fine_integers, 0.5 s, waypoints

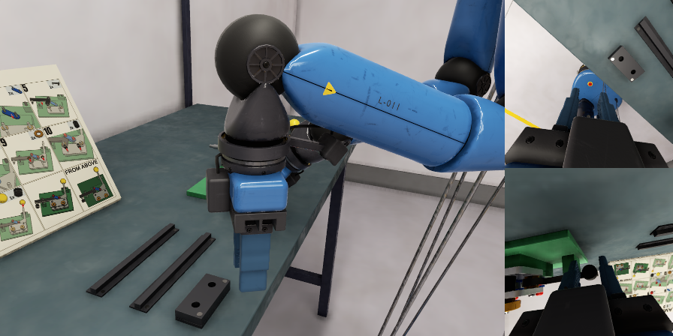R 448 55 49, 74 3 -67, -4 100 0, 33. L 287 361 115, 0 0 -100, 57 -82 0, 32. Base. Camera 138 692 379, 38 -85 -37, -91 -42 3
44797,5515,4860,-413,23028,246,3348,28712,36119,11498,-29990,-9342,-82,3224,0,0,0

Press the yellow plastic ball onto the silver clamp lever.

42836,5257,7715,-414,23028,247,5498,28716,36120,11495,-29996,-9346,-95,3224,26,-3,-1
